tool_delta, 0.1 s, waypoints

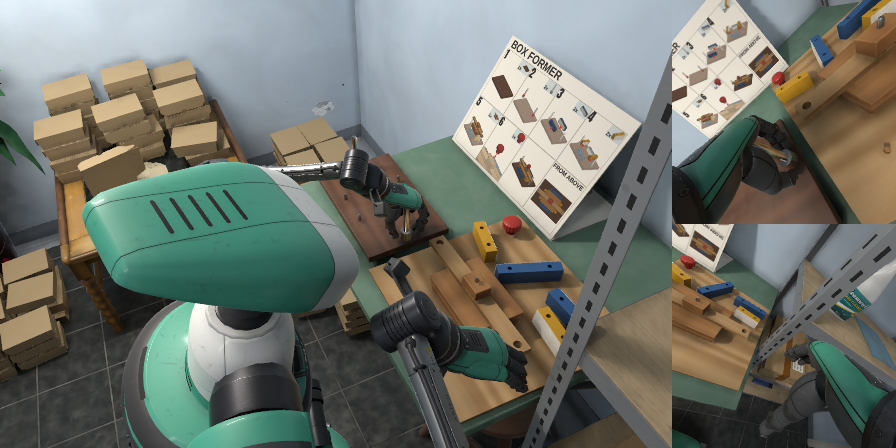R 137 737 409, 0 100 0, 98 0 20, 96, tips 15 -12 123, 21 106 124, 4 106 125, -13 107 122, -28 104 102. L 85 898 858, -1 100 -1, -96 -1 -29, 32, tips 15 -23 125, 23 -70 126, 7 -70 126, -10 -40 66, -21 -39 59. Base. Camera 1743, -6 71 70, 100 8 0

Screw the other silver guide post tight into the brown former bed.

R500501500i500500500r500500500 L500500500500500413490t500494500i500506500m500506500r500500500l500500500 B500501500
